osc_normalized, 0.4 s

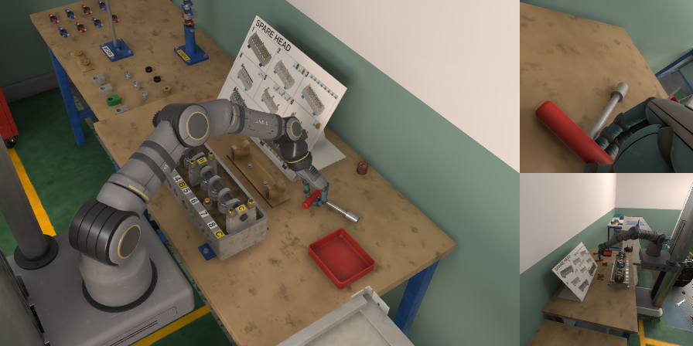R 602 51 24, -3 8 -100, 34 -94 -8, 14, tips 13 26 104, 18 52 105, 3 53 105. Base. Camera -59 -666 1101, 39 58 -72, 83 -55 2

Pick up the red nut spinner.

[-0.020, 0.006, 0.199, 0.396, 0.150, -0.004, 1.00, 0.000, 0.000, 0.000, 0.000, 0.000, 0.000, 0.000, 0.000, 0.000, 0.000, 0.000, 0.000]
